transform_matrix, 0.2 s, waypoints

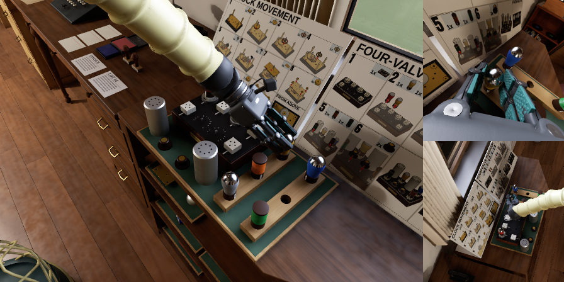R 954 -285 89, 43 -65 -63, -83 -56 1, 36. Camera 553 -599 596, 37 58 -73, 84 -54 -1
matrix: 0.355 -0.830 0.430 0.954 -0.520 -0.558 -0.647 -0.285 0.777 0.006 -0.629 0.089; gripper: 0.036

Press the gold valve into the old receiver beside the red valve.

matrix: 0.360 -0.826 0.434 0.954 -0.517 -0.564 -0.644 -0.285 0.776 0.007 -0.630 0.104; gripper: 0.000
